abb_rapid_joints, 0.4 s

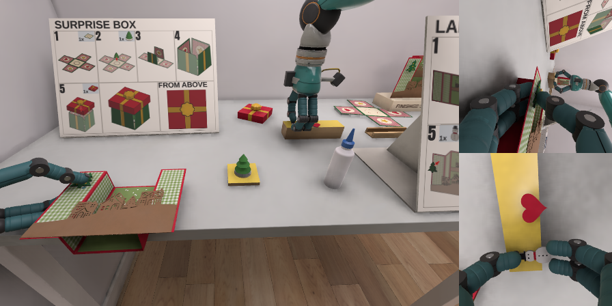R joints 95 61 -117 71 117 -55 -140, 532 -374 36, 0 1 -100, -93 38 1, 28, tips 0 -24 130, 12 19 131, -12 22 131. L joints 22 21 -5 87 91 -64 107, 494 93 44, 33 -91 -26, 9 -25 97, 0, tips 0 9 145, 12 -8 147, -12 -8 147. Torso joints 483. Base. Head -24 34. Camera 189 -36 257, 76 -34 -56, -41 -91 0
T_ROB_R: MoveAbsJ [94.8,61.4,-116.9,71.5,116.7,-55.2,-139.7], vmax, fine, tool0;
T_ROB_R: g_MoveTo 27.5;
T_ROB_R: Set_thumb [0.0,-24.1,129.7];
T_ROB_R: Set_index [11.5,19.3,130.7];
T_ROB_R: Set_middle [-11.5,21.7,131.1];
T_ROB_L: MoveAbsJ [21.8,21.0,-5.0,86.8,90.7,-63.8,107.0], vmax, fine, tool0;
T_ROB_L: g_MoveTo 0.1;
T_ROB_L: Set_thumb [0.0,9.0,145.4];
T_ROB_L: Set_index [11.5,-8.0,147.0];
T_ROB_L: Set_middle [-11.5,-8.5,146.8];
Set_torso [483.0];
Set_base [0.0,0.0,0.0];
Set_head [-24.0,34.1];

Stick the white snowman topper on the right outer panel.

T_ROB_R: MoveAbsJ [95.2,61.8,-116.9,71.9,116.5,-55.6,-139.5], vmax, fine, tool0;
T_ROB_R: g_MoveTo 12.7;
T_ROB_R: Set_thumb [0.0,-21.8,128.8];
T_ROB_R: Set_index [11.5,18.3,129.4];
T_ROB_R: Set_middle [-11.5,19.0,129.8];
T_ROB_L: MoveAbsJ [22.5,21.2,-5.0,85.7,91.4,-64.6,106.3], vmax, fine, tool0;
T_ROB_L: g_MoveTo 0.0;
T_ROB_L: Set_thumb [0.0,3.6,142.9];
T_ROB_L: Set_index [11.5,-4.1,145.4];
T_ROB_L: Set_middle [-11.5,-5.5,145.6];
Set_base [-0.2,0.0,0.0];
